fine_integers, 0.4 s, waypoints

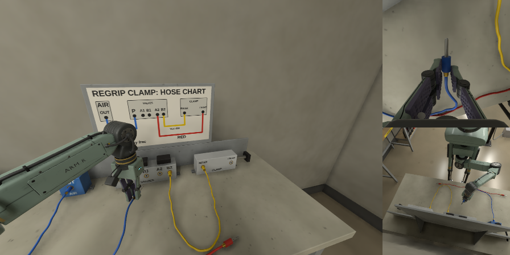R 641 99 101, -1 -1 -100, -42 -91 1, 15. Base. Camera 246 -22 499, 91 -22 -35, -24 -97 0
64052,9919,10144,30543,-6764,-39,1474,0,0,0

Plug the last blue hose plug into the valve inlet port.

69705,18315,8501,31413,-1050,-29,46,28,19,-1
